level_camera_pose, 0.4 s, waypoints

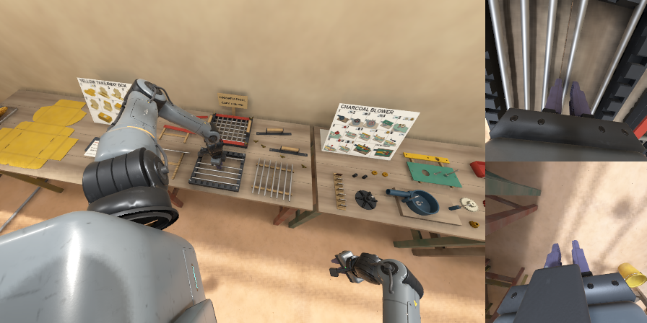R 414 835 -39, 0 100 0, 37 -1 -93, 24. L -140 862 470, 0 100 0, 17 0 98, 18. Base. Head 68 60. Camera 1709, 0 87 50, 100 0 0
R604709240500600500537499407024 L465716368500600500517500598018 B500500500 E500500

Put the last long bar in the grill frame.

R603709240 L465713367500600500517500599018
